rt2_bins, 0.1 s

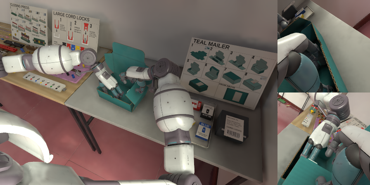R 630 -102 924, 4 32 -95, 10 94 32, 35, tips 23 20 139, 23 96 141, 8 55 93. L 607 20 824, 5 0 -100, 11 99 1, 57, tips 21 -19 154, 30 -97 155, 6 -96 154. Base. Camera 109 -414 1548, 59 30 -74, 42 -90 -3

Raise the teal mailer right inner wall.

0 128 129 128 128 128 128 180 128 128 128 128 128 128 128 128 128 128 128 128 128 128 128 121 128 128 127 128 128 128 128 128 128 128 128 128
